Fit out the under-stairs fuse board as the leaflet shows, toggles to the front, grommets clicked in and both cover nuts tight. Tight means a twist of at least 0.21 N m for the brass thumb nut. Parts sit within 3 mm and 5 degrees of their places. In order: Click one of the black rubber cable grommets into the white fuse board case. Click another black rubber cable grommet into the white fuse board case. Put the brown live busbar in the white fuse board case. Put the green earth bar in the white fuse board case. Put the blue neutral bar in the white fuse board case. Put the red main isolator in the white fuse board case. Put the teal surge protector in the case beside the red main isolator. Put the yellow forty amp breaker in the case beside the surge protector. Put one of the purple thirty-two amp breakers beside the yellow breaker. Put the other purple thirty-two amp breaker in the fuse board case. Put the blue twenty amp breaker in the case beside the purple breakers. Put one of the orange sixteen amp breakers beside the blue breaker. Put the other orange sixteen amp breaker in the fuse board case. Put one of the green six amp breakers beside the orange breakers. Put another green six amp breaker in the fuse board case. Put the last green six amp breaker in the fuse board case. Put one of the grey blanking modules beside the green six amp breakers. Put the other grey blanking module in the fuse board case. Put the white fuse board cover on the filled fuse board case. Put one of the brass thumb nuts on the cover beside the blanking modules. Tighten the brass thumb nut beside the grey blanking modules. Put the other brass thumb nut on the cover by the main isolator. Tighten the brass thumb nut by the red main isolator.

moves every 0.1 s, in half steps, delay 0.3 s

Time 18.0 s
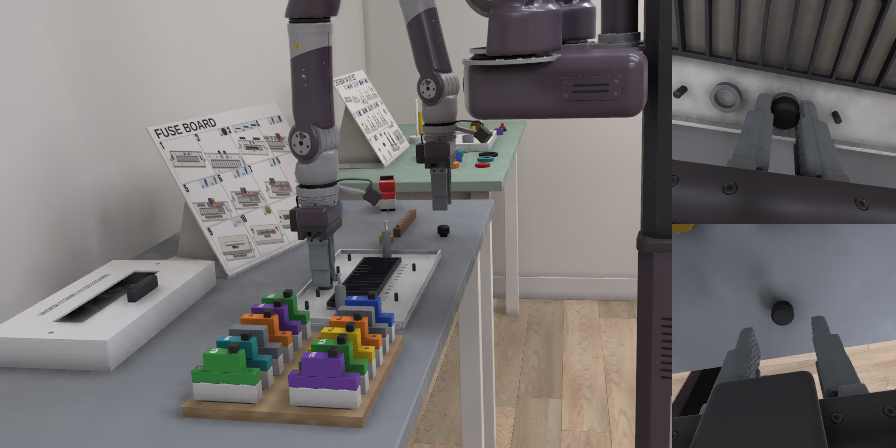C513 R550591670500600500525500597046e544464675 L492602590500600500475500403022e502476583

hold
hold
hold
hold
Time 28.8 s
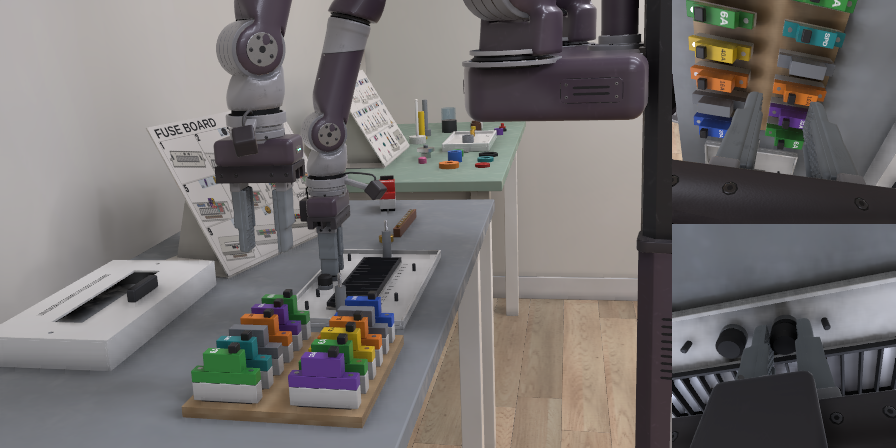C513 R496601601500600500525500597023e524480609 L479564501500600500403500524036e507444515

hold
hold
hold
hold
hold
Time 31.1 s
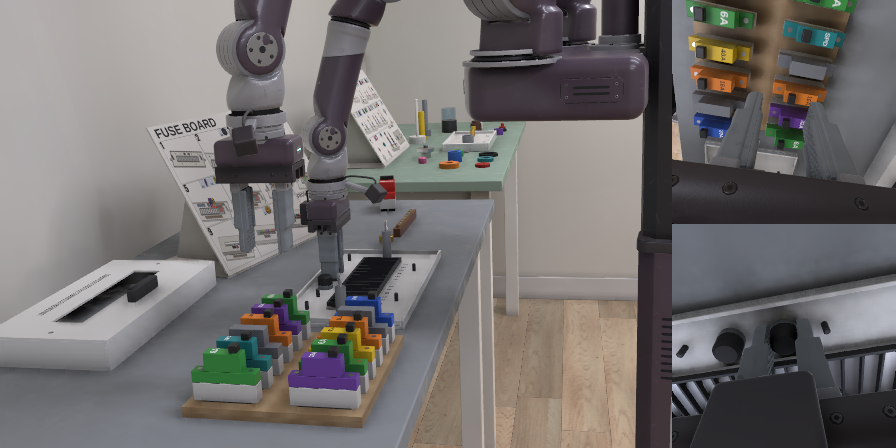C513 R496602601500600500525500597023e524482609 L479564501500600500403500524036e507444515

R503498500
hold
hold
hold
hold
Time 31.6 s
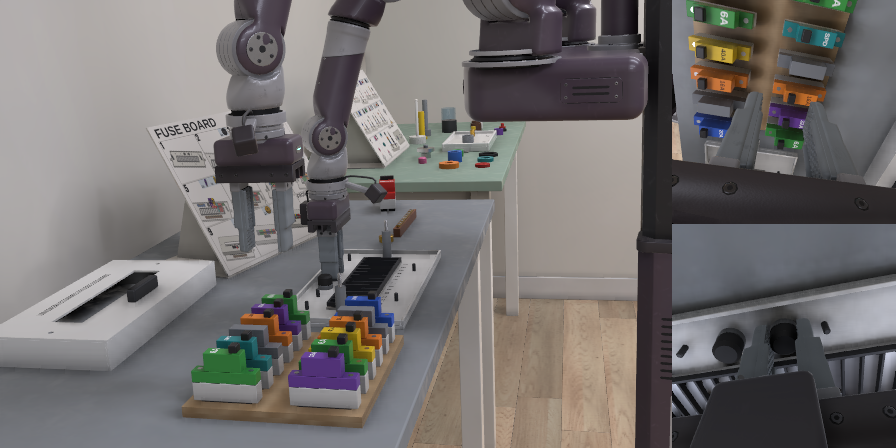C513 R496602601500600500525500597023e524481609 L479564501500600500403500524036e507444515

hold
hold
hold
R501498502500500500515
R501498502500500500511
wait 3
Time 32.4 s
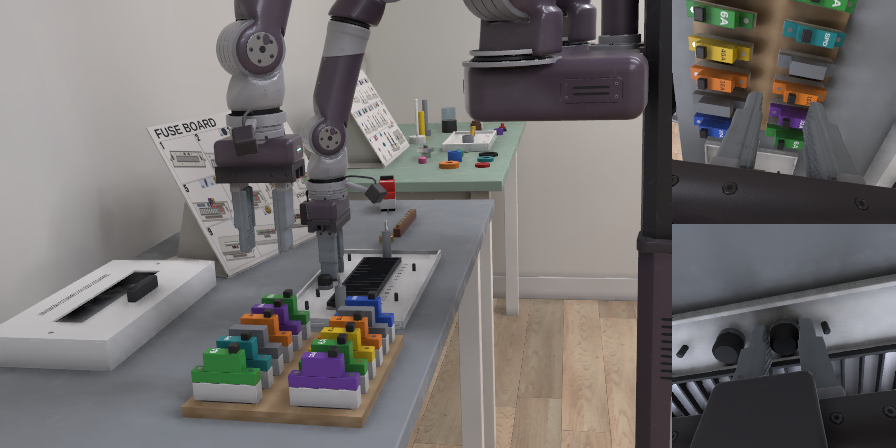C513 R495602601500600500525500597036e524481609 L479564501500600500403500524036e507444515

hold
R504488499
R504474499
R503454500
R501440504
R501426507500498500500
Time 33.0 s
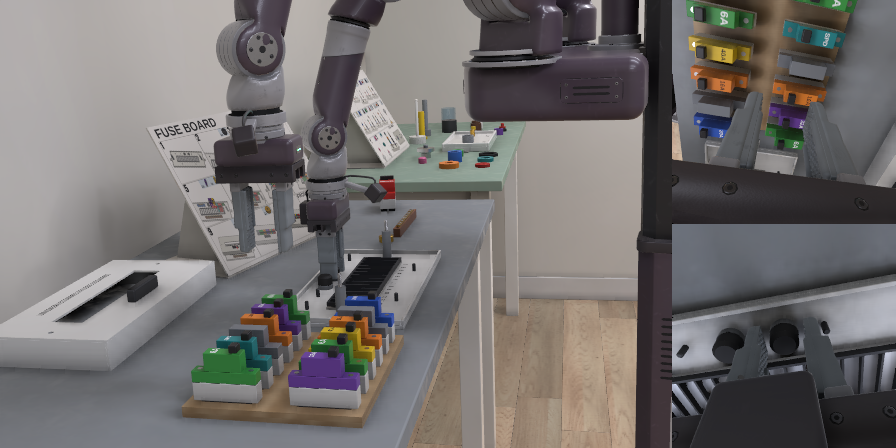C513 R496602601500600500525500597034e524481609 L479564501500600500403500524036e507444515

R503418513500494500500
R515428532500484500500
R525442553500474500500
R530466567502468499500
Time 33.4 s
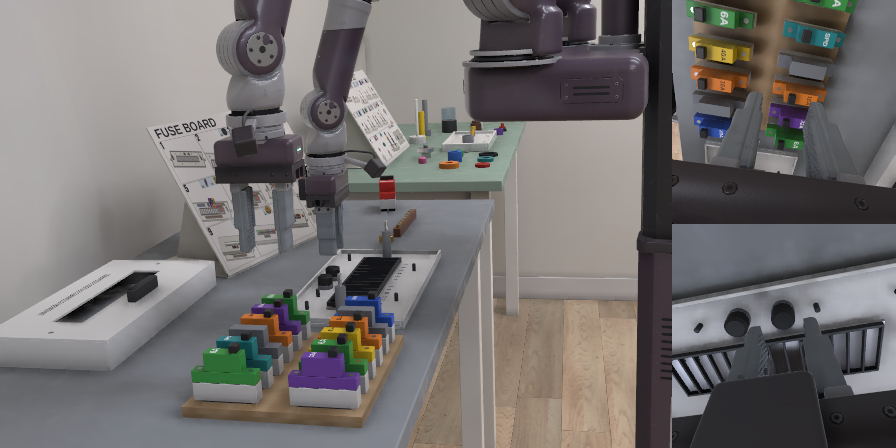C513 R495590602500600500524500597034e525470610 L479564501500600500403500524036e507444515

R529486573502466499500
R531496574502466499500
R532498573502466499500
R532498576500464500500
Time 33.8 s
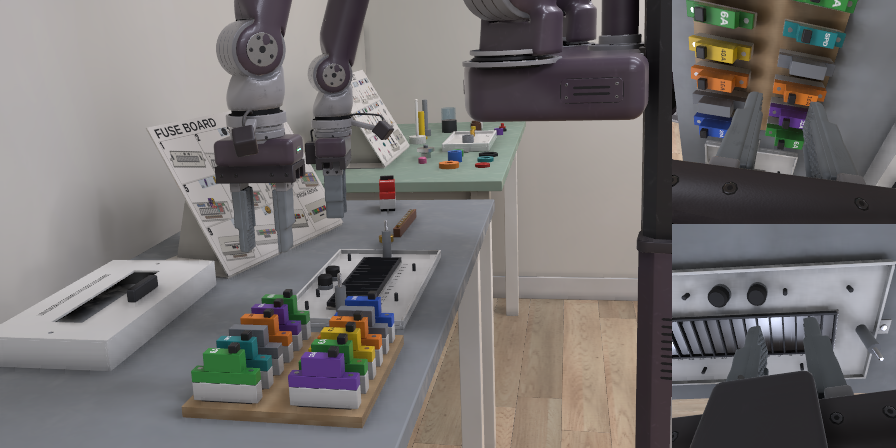C513 R500578613499600500505500600034e529456620 L479564501500600500403500524036e507444515

R533498577500464500500
R533498577502466499500
R535500576502466499500
R532502573502466499500
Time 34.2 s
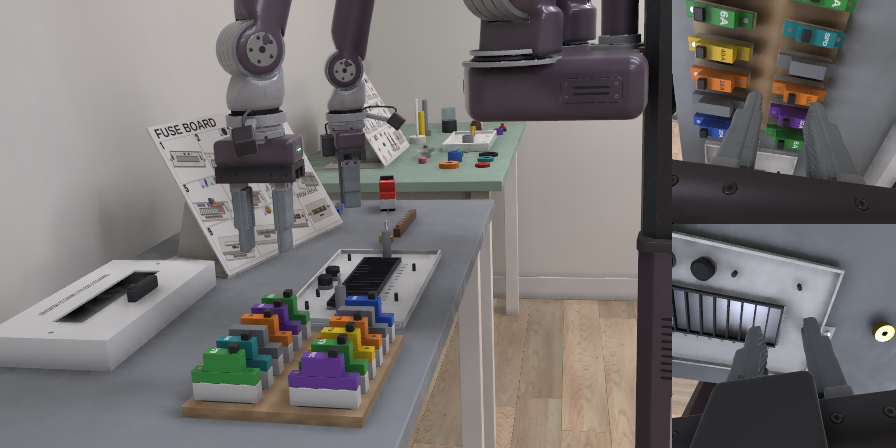C513 R505578626500600500483500598034e530455628 L479564501500600500403500524036e507444515

R532502573501464502500
R531500574501464502500
R532500576502466499500
R531500574502466499500
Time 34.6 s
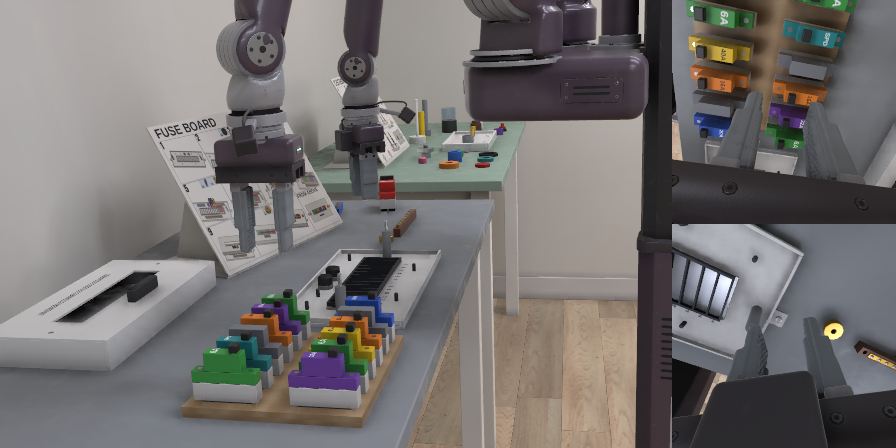C513 R512578642500600500459500591034e531453640 L479564501500600500403500524036e507444515

R532500573501466502500
R532500576501464502500
R533500577502466499500
R535500579502464499500
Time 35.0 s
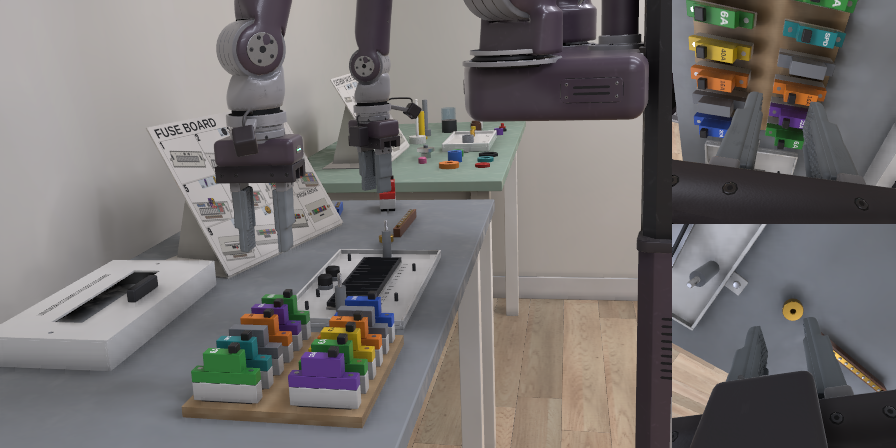C513 R518578657500600500437500578034e535453652 L479564501500600500403500524036e507444515

R533500577501466502500
R533500577501464502500
R533504574502464499500
R531514571502466499500
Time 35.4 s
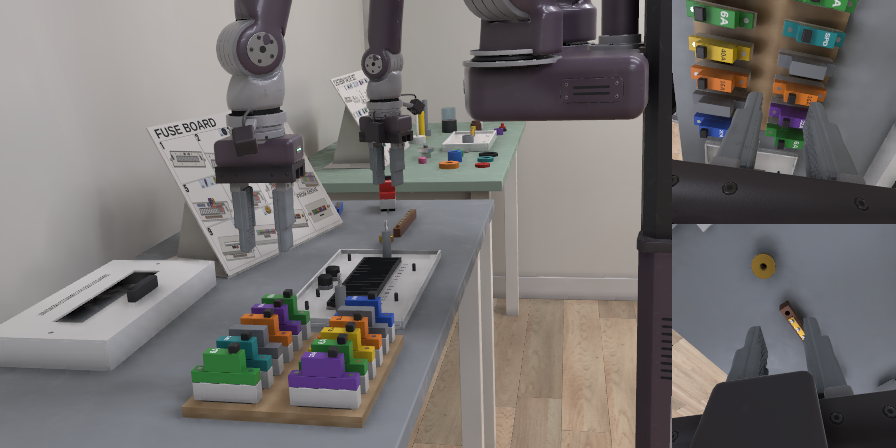C513 R524578673500600499420500559034e540453664 L479564501500600500403500524036e507444515

R528526568503468500500
R519542549503478500500
R511554528502488499500
R506546510
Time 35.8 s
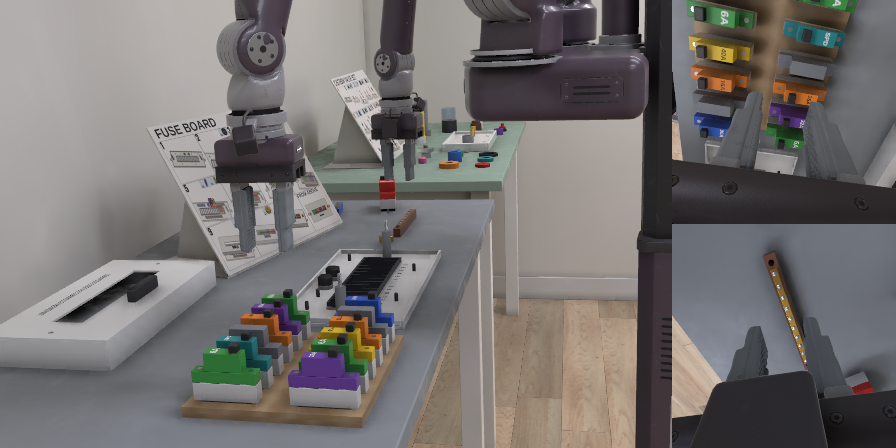C513 R531580690500600499406500534034e548457677 L479564501500600500403500524036e507444515

R504530505501498502500
hold
R503502500
hold
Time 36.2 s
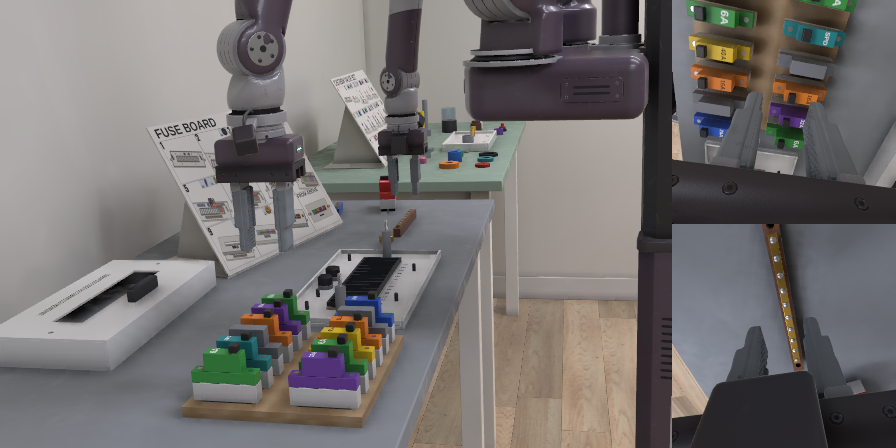C513 R533590695501600499404501526034e547466682 L479564501500600500403500524036e507444515

hold
R500508500
R499520498
R497532500
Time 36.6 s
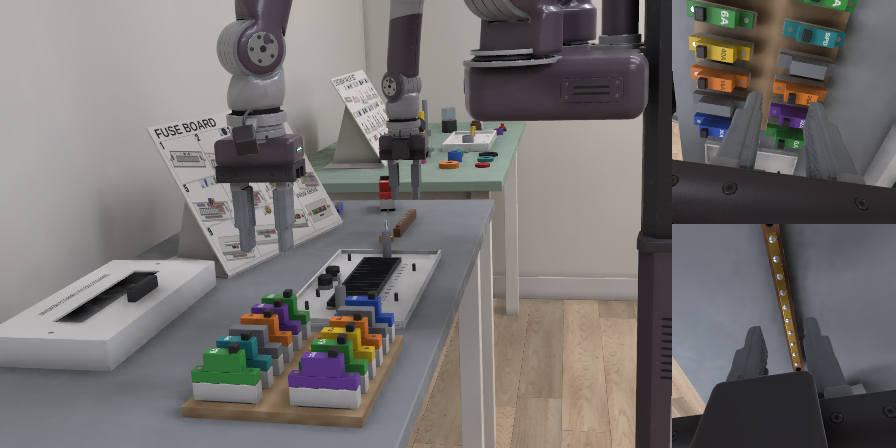C513 R534591695500600500404500526034e547466682 L479564501500600500403500524036e507444515

R495540504
R498542504
R501538502
R502528499
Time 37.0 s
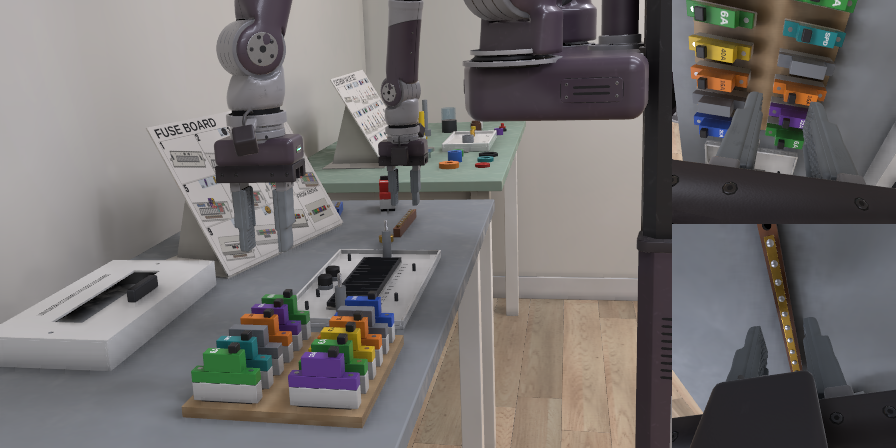C513 R533595695500600500404500526034e546470682 L479564501500600500403500524036e507444515

R502518499
hold
R502500499
hold
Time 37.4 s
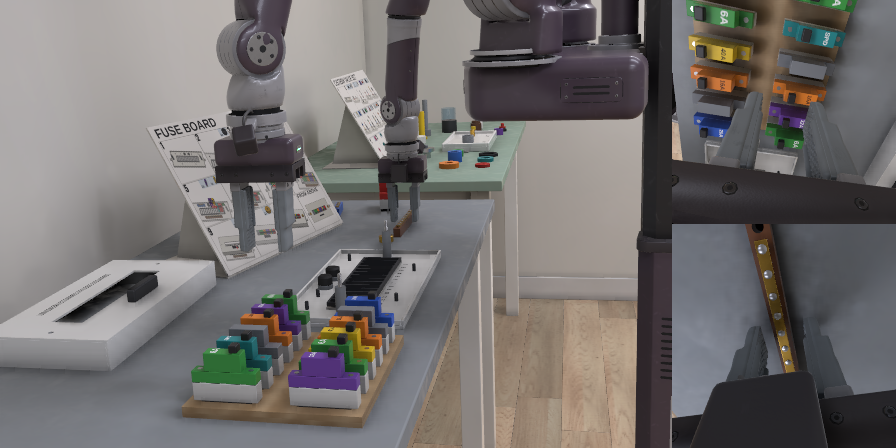C513 R532604695500600500404500526034e545479683 L479564501500600500403500524036e507444515

hold
R501498502500500500466
hold
hold
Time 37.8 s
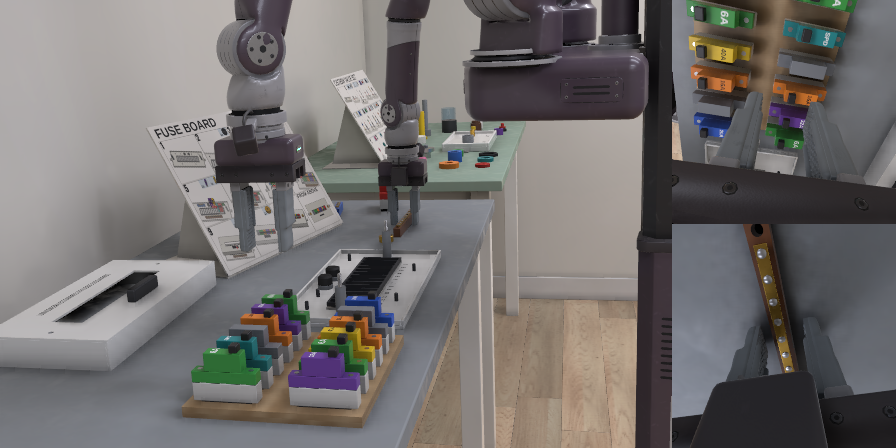C513 R532604695500600500404500526034e545479683 L479564501500600500403500524036e507444515

hold
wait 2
R503490500
R504476499
R503454500
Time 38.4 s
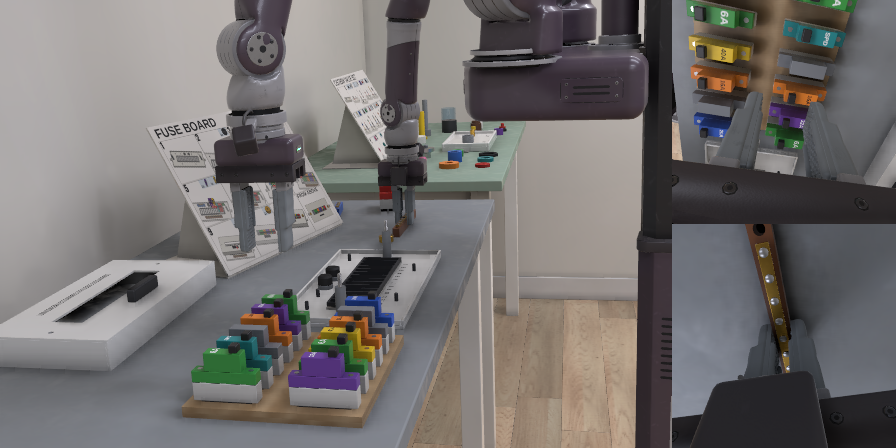C513 R532604695500600500404500526013e545479683 L479564501500600500403500524036e507444515

R504436499
R503420495
R502414485
R504424465
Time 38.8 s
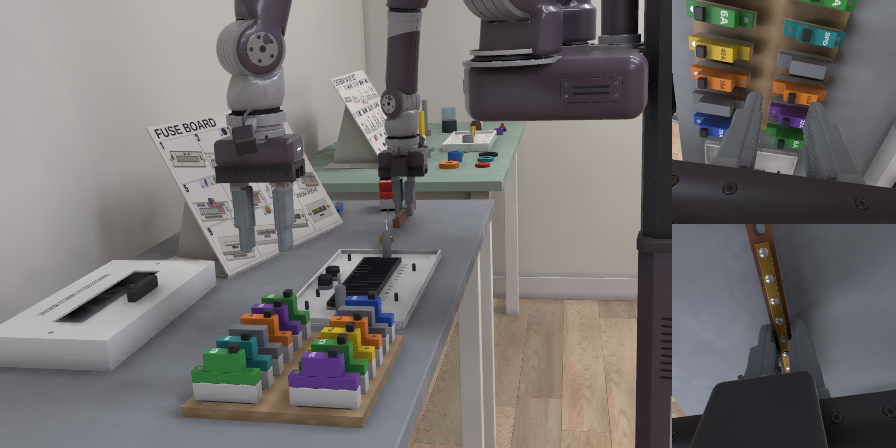C513 R533598695500600500404499526013e545474683 L479564501500600500403500524036e507444515

R507440441
R509468420
R509488410
R512498404
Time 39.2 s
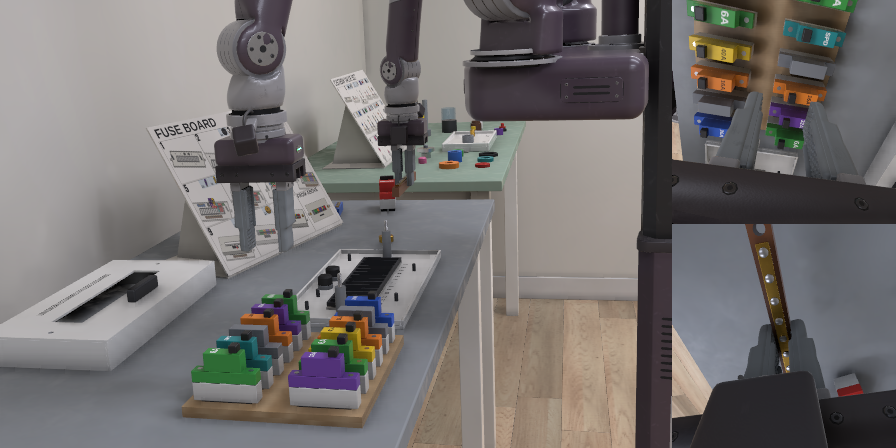C513 R533580688500600501404499526013e548455675 L479564501500600500403500524036e507444515

R512498404e468492445 Le501500502
R513496406
R513496406e470494433 Le501500502
R509498407
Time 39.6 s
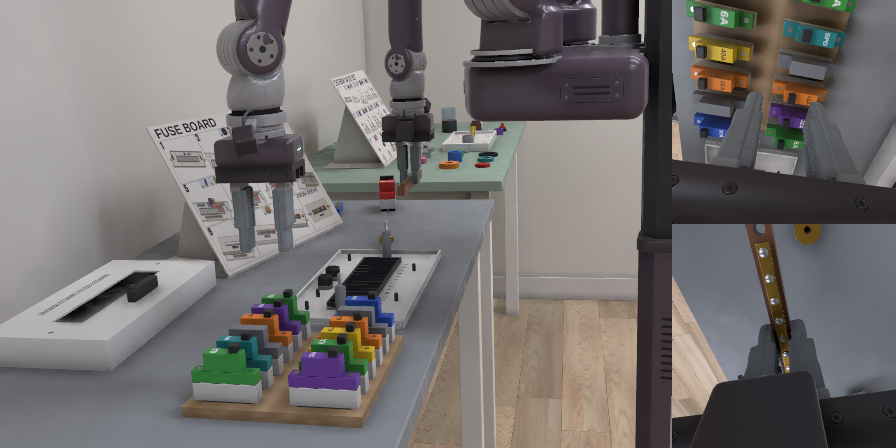C513 R535579671500600500404500526013e544452667 L479564501500600500403500524036e507444515

R509500407
R506500407
R502500408498498501500
R498502406
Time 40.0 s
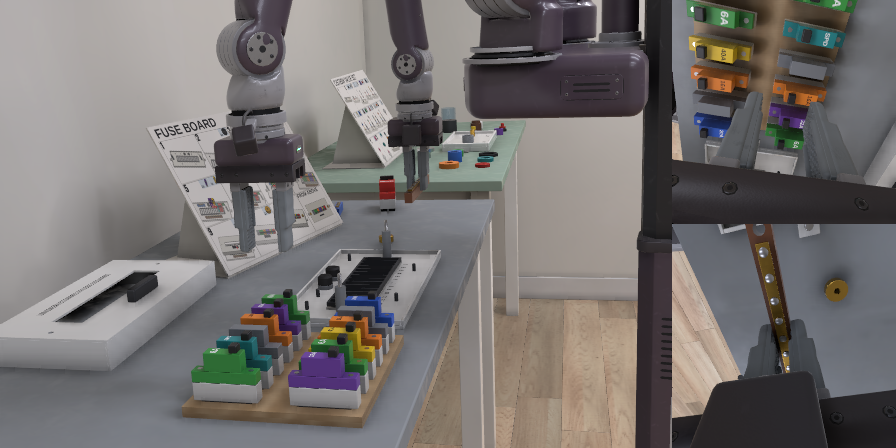C513 R537578652500600501404500526013e538451653 L479564501500600500403500524036e507444515

R495504406
R489506406
R482506407
R479508409
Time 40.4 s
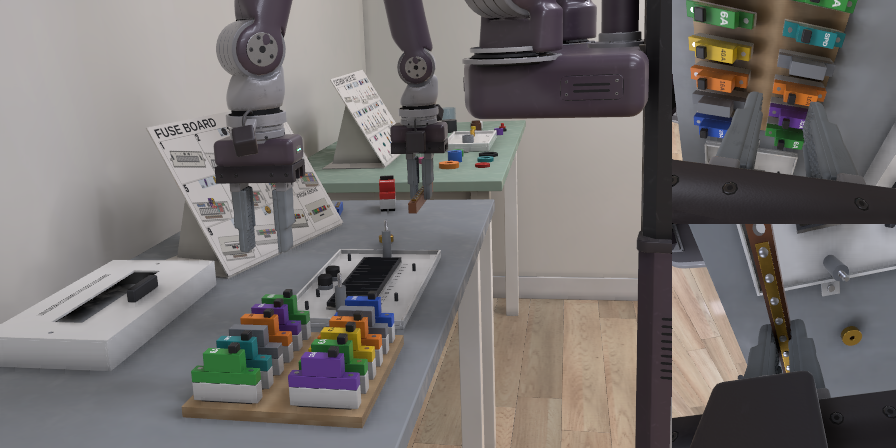C513 R536579632500600501403499526013e534452634 L479564501500600500403500524036e507444515

R475510410
R473510409
R473512409497498500500
R474520413e519528446 Le499500498
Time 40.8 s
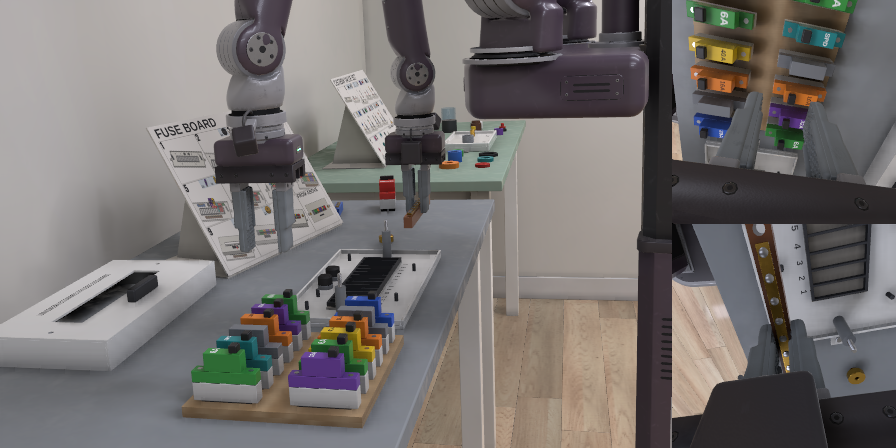C513 R532580612500600501403499526013e535453615 L479564501500600500403500524036e507444515

R474528422
R481542442
R492552464
R500546484
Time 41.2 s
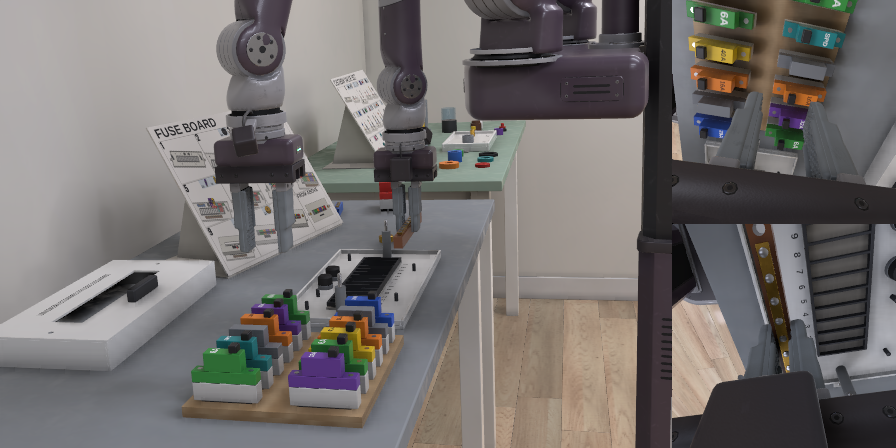C513 R527585594500600500403500525013e537457601 L479564501500600500403500524036e507444515

R500530494
R502514499
hold
hold
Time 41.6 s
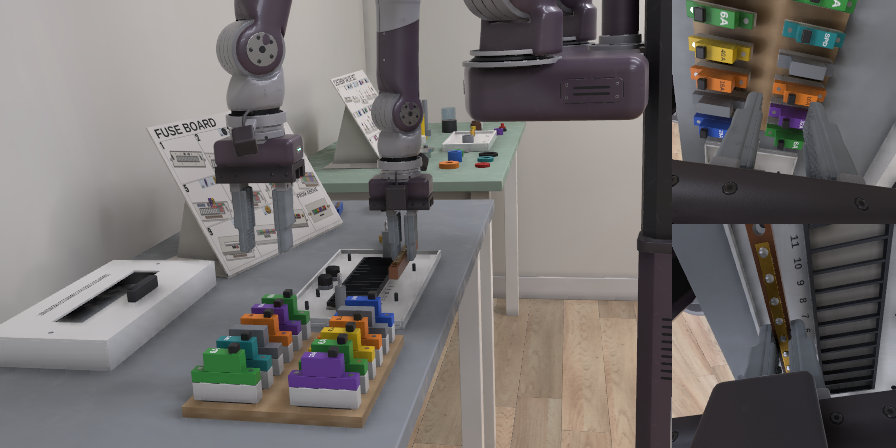C513 R525595588500600500403500525013e536469594 L479564501500600500403500524036e507444515

hold
R501500502
R503504500
R504508502
R503510500
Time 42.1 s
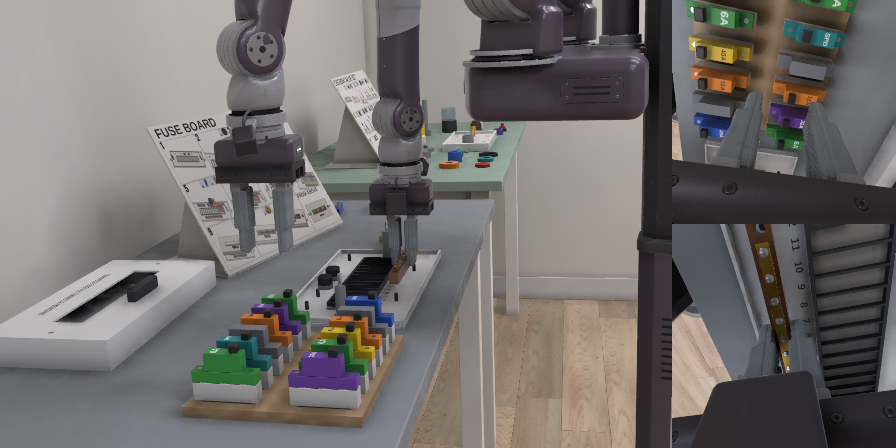C513 R525595587500600500403500525013e536469594 L479564501500600500403500524036e507444515

R503508500
R503508500
R503508500
R503506500
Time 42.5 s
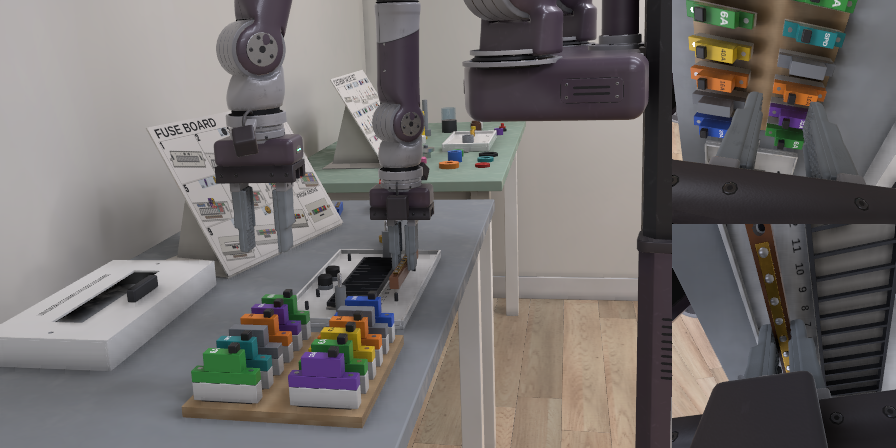C513 R525598587500600500403500525013e535472594 L479564501500600500403500524036e507444515

R501504502
R501502502
R501504502
R503504500
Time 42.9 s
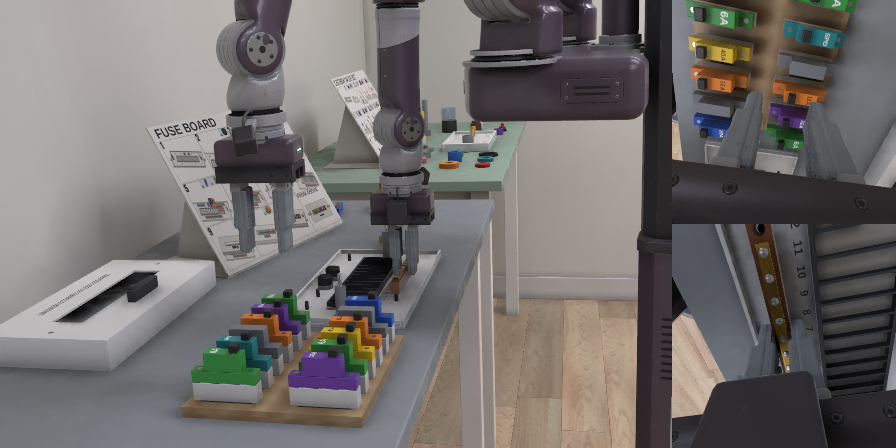C513 R525599587500600500403500525013e535473593 L479564501500600500403500524036e507444515

R503506500
R503504500
R501504502
R501504502
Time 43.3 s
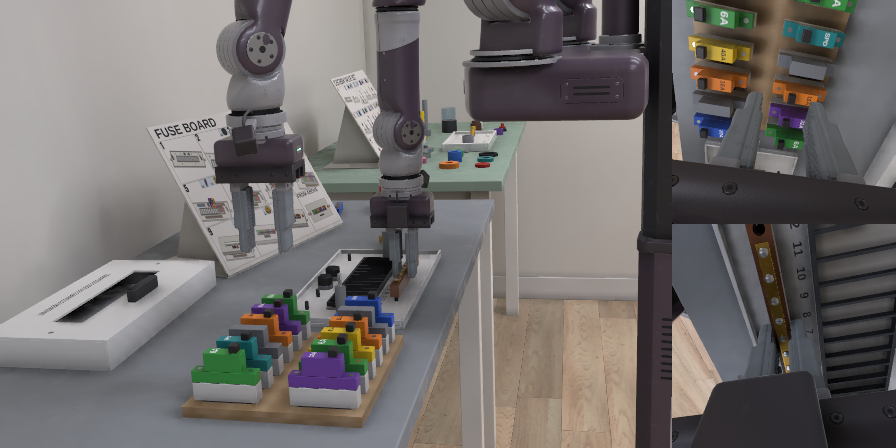C513 R525601587500600500403500525013e535475593 L479564501500600500403500524036e507444515

R501504502
R503504500
R503504500
R503504500
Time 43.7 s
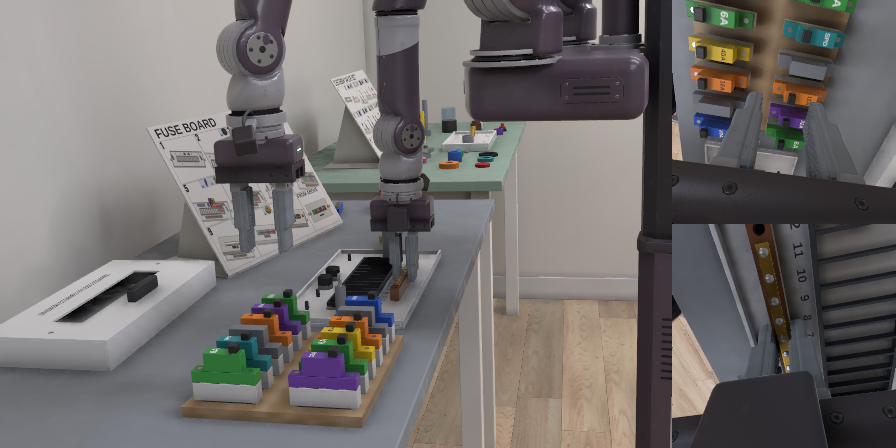C513 R525602587500600500403500525013e535476593 L479564501500600500403500524036e507444515

R504504502
R501498502
hold
hold
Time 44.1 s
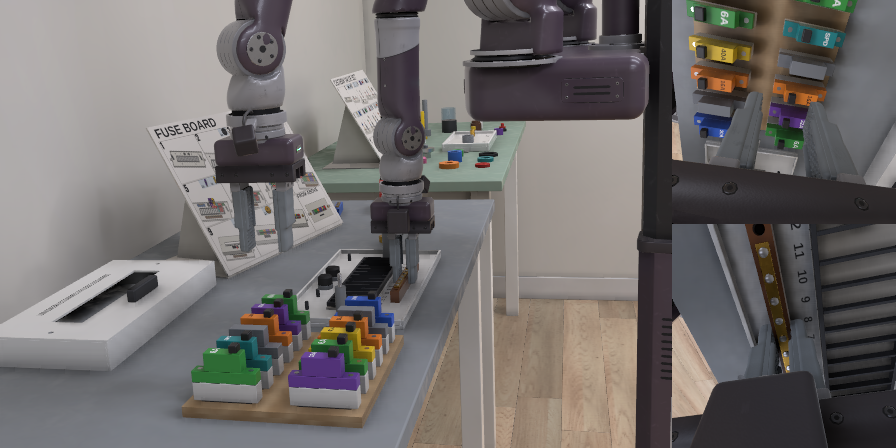C513 R525603587500600500403500525013e535476593 L479564501500600500403500524036e507444515

R503498500
hold
hold
R503500500
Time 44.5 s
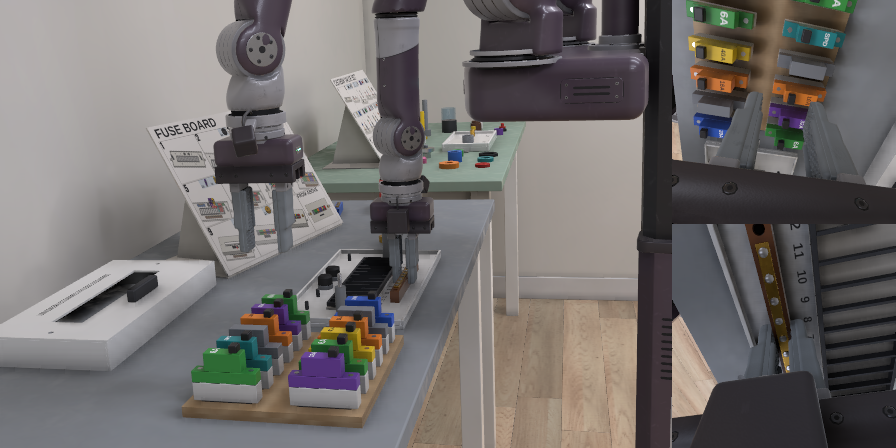C513 R525603587500600500403500525013e535476593 L479564501500600500403500524036e507444515

R501504502
R501506502
R504508502
R504510502
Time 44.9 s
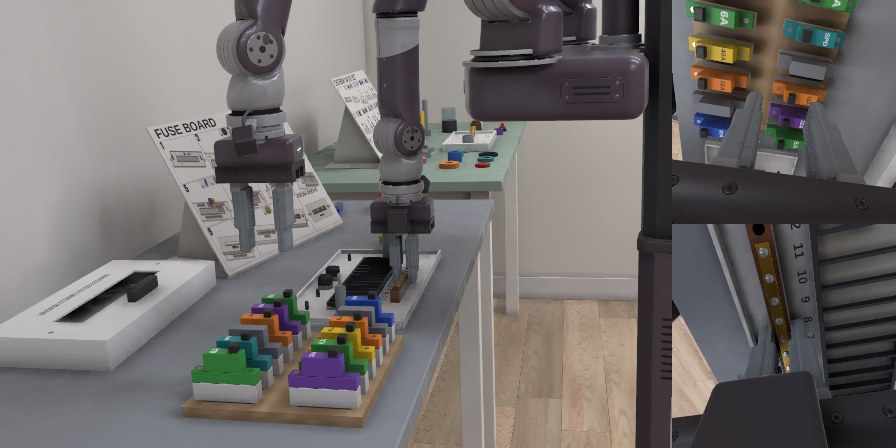C513 R525603587500600500403500525013e535476593 L479564501500600500403500524036e507444515

hold
hold
R504506502500500500515
R503502500
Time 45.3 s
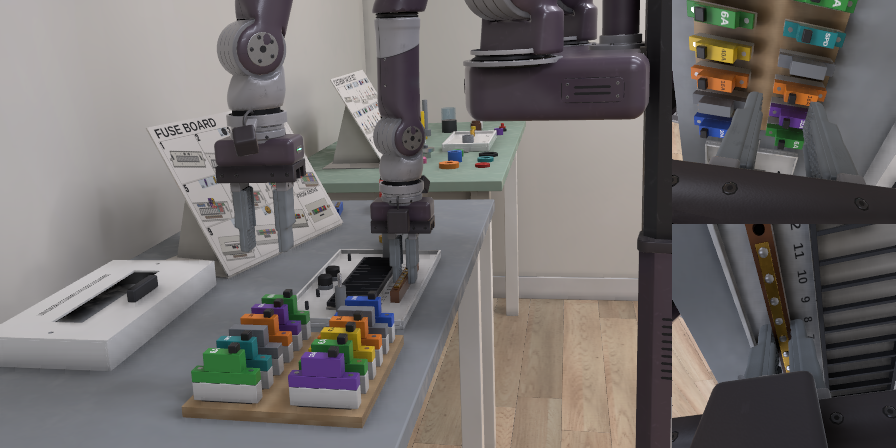C513 R525603587500600500403500525013e535476593 L479564501500600500403500524036e507444515

R500496500
R501492502
hold
hold
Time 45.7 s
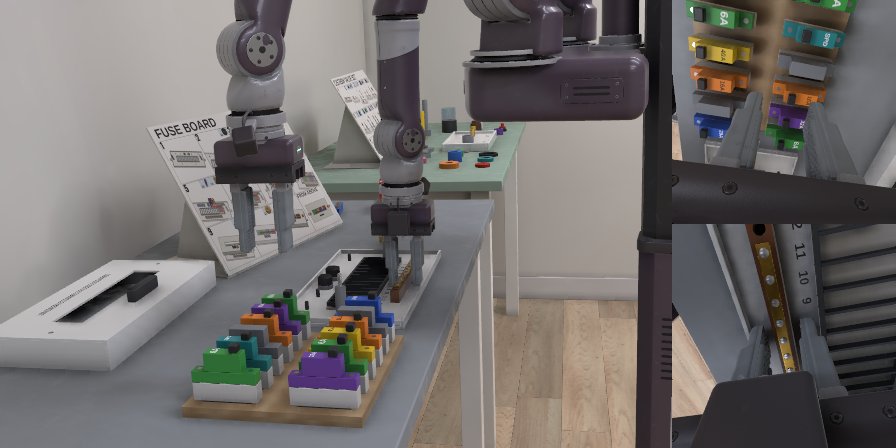C513 R525603587500600500403500525028e535477593 L479564501500600500403500524036e507444515

hold
R501490502
R501476502
R503456500
R504440502
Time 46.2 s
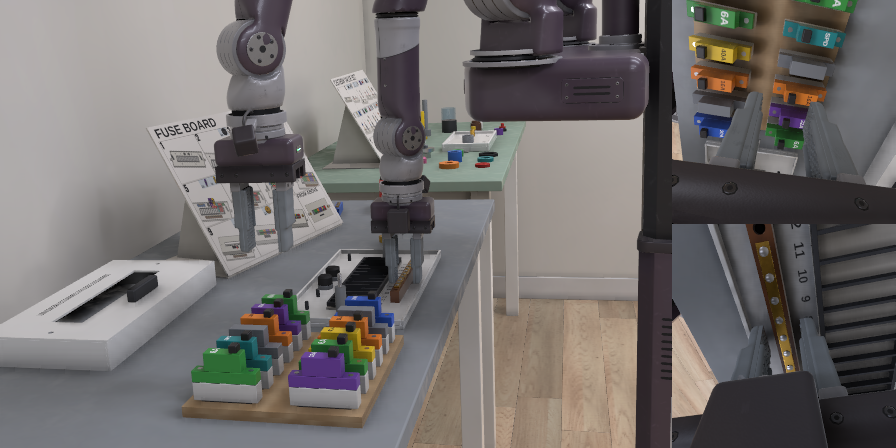C513 R525603587500600500403500525028e535476593 L479564501500600500403500524036e507444515

R503424503
R504416507
R511418522
R517426538502502499500
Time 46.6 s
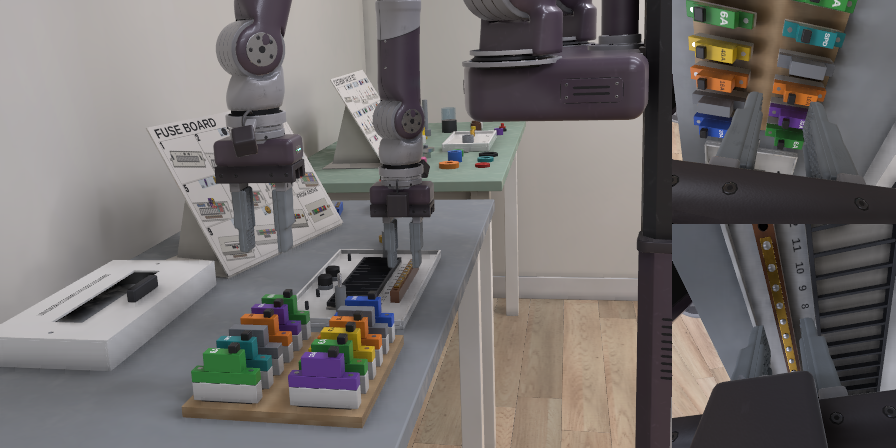C513 R525592588500600500403500525028e537464595 L479564501500600500403500524036e507444515

R528448556502504499500
R538468570
R543486579500504500500e493478546 Le500502500
R544496584500504500500
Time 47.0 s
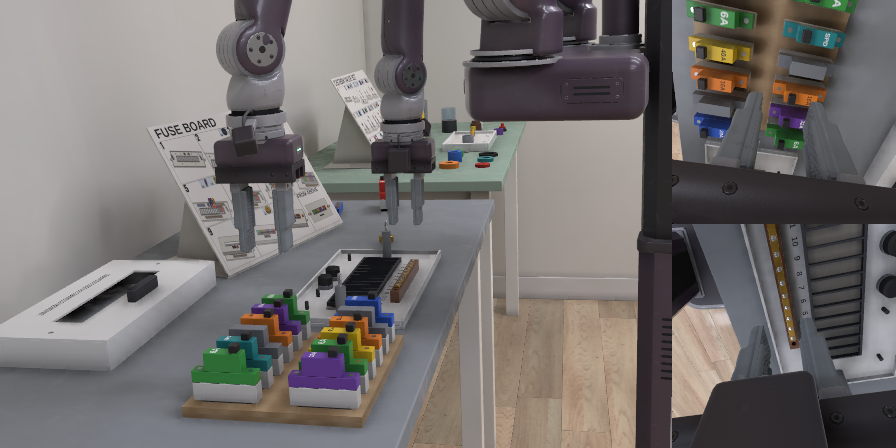C513 R527578592499600500403500525028e541452599 L479564501500600500403500524036e507444515

R541500583502504499500
R539498583502504499500
R540498585500504500500
R541498583501504502500
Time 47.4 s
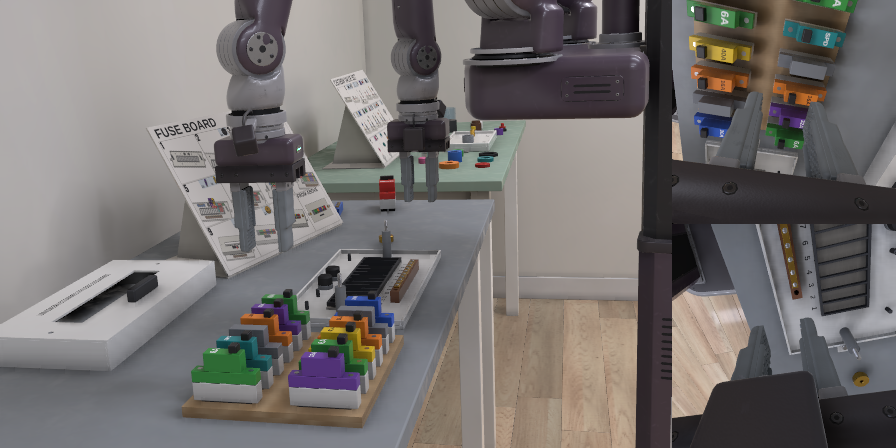C513 R535574607500600499404500528028e540447610 L479564501500600500403500524036e507444515

R543500582503504500500
R543500582503504500500
R543500582503504500500
R544498584503504500500
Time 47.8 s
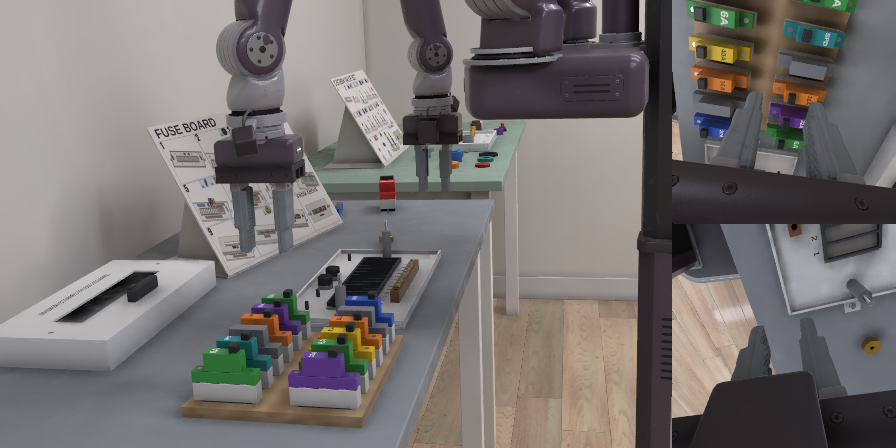C513 R542573624500600499405500531028e540446625 L479564501500600500403500524036e507444515

R543498582502506499500
R542498581
R542498581503504500500
R542498581503504500500
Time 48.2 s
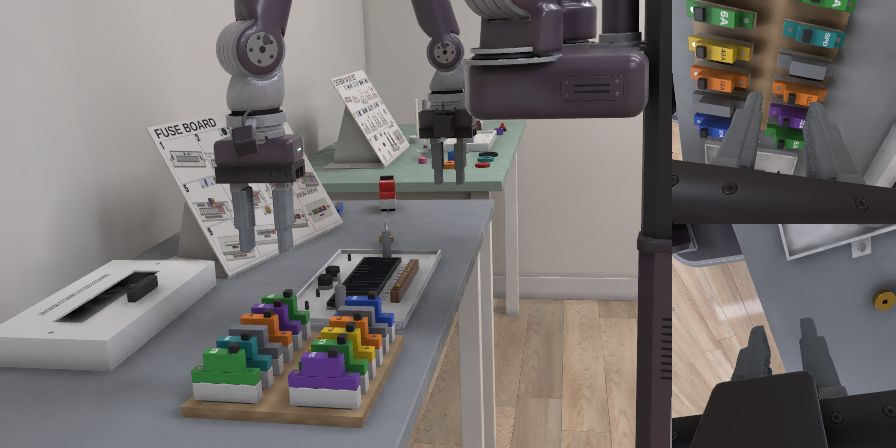C513 R551573641500600499406500533028e542447644 L479564501500600500403500524036e507444515

R538500576503504500500
R531500566
R522500547503502497500
R515498529
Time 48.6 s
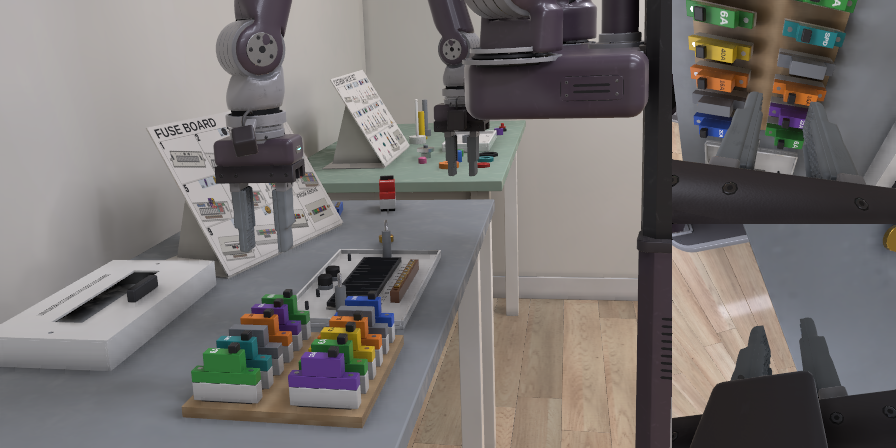C513 R559573658499600499407500536028e552447665 L479564501500600500403500524036e507444515

R506498513502502499500
hold
R503500500
R503500500
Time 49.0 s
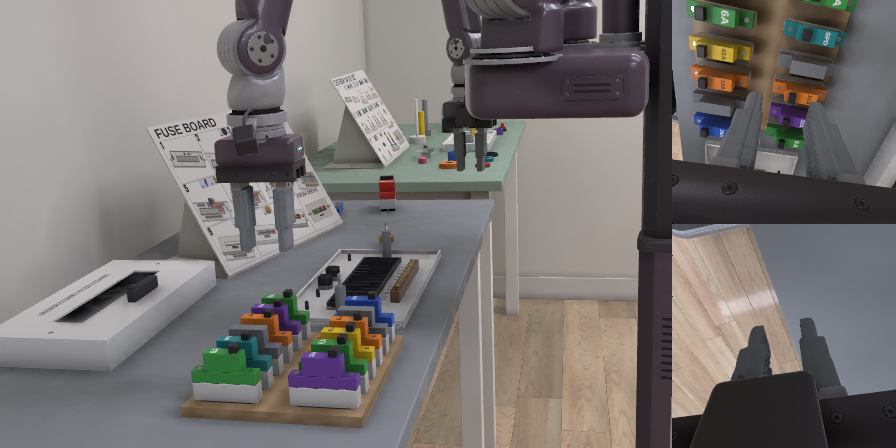C513 R564573668500600500407500538028e560446673 L479564501500600500403500524036e507444515

B500499501
B503494508
B509483522
B515471539
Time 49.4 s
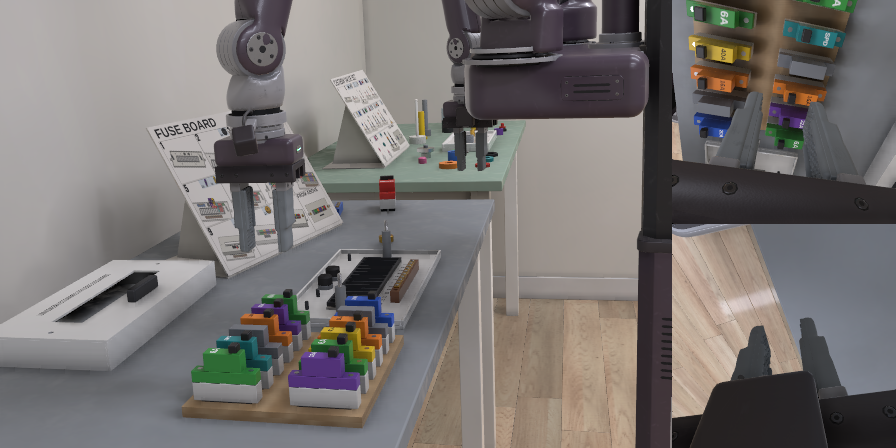C513 R564573669500600500408500538028e560446674 L479564501500600500403500524036e507444515

B521461553
B525453563
B528448569
B529447572
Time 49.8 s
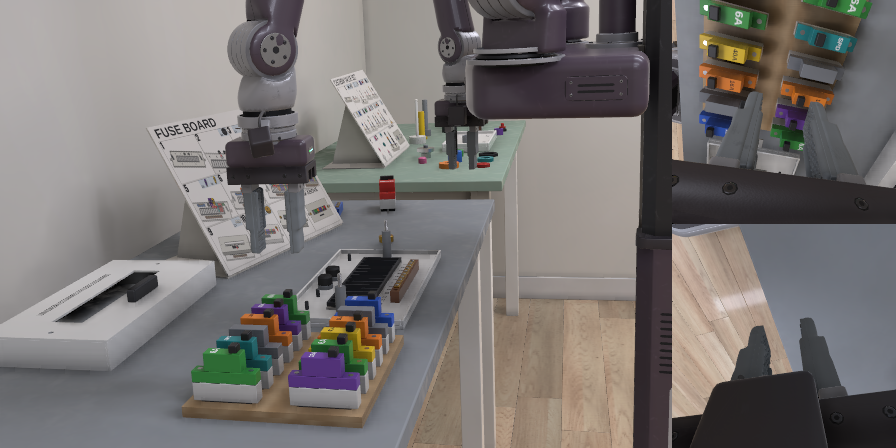C513 R559573673500600500405500533028e554446679 L484564500500600501402500518036e511444518

B529448571
B527452565
B522459555
B517468544
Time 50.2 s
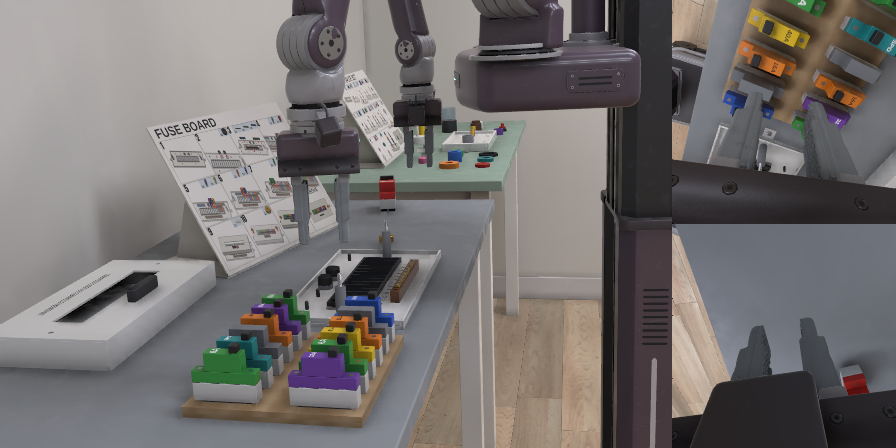C513 R538573690500600500401500514028e533446693 L498564506500600500400500499036e521444526

B510480527
B504492511
hold
hold
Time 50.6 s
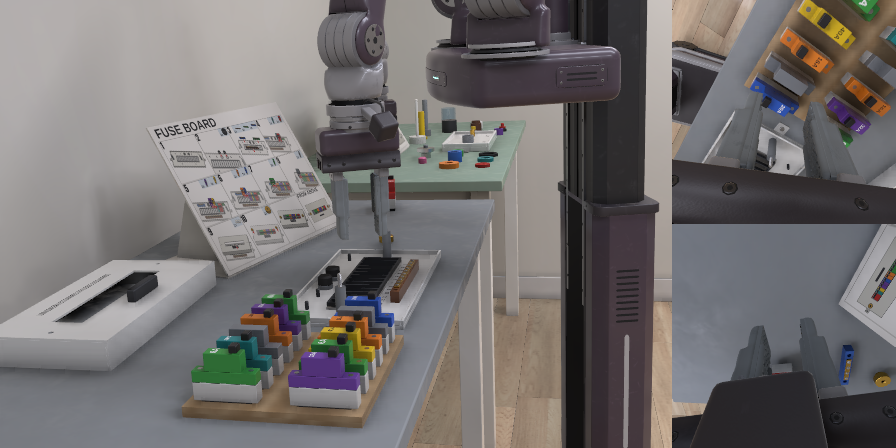C513 R516573700501600500400500496028e510446702 L509563512500600500402500481036e529444536

hold
hold
hold
hold
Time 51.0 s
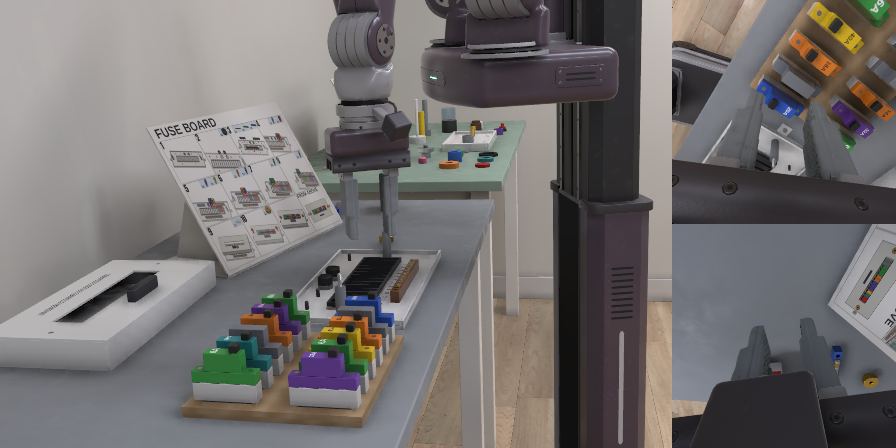C513 R516573698500600500400500495028e510446702 L511564510500600500402500480036e529444536

hold
R503498500500500500506
R501498510
R500500524
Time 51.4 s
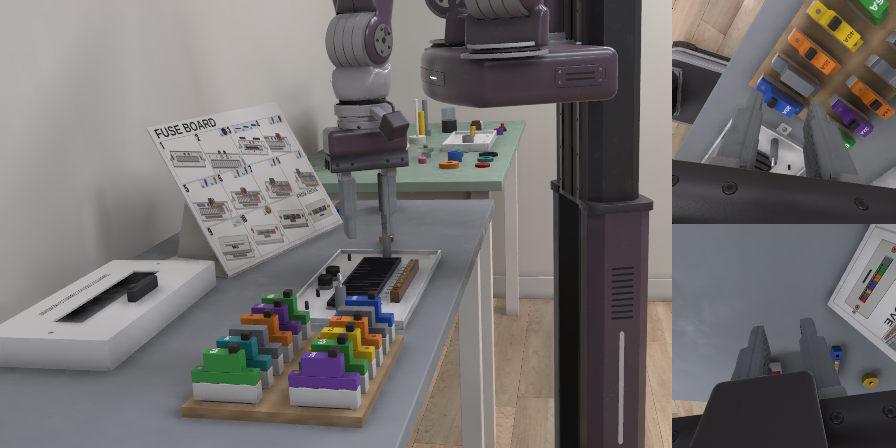C513 R515573699500600500400500495028e510446702 L510564511500600500402500481036e529444536

R497500545
R494500563
R493500580
R490500589
